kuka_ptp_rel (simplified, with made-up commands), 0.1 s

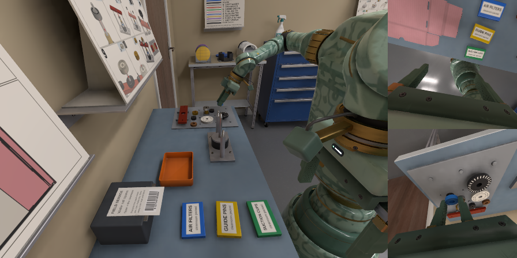R joints 107 98 -114 135 -144 66 30, 412 -404 63, 51 -1 -86, 2 100 0, 27. L joints 101 69 -73 136 -122 128 -156, 346 272 188, 0 0 -100, 0 -100 0, 110. Torso joints 280. Base. Camera 531 438 434, 2 -85 -53, -100 1 -4

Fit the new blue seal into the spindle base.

R: PTP_REL {A1 0.77, A2 -4.28, A3 1.96, A4 0.77, A5 -0.24, A6 4.06, A7 2.61}
R: GRIP(18.8)
L: PTP_REL {A1 0.02, A2 0.01, A3 0.03, A4 0.06, A5 0.02, A6 0.01, A7 0.04}
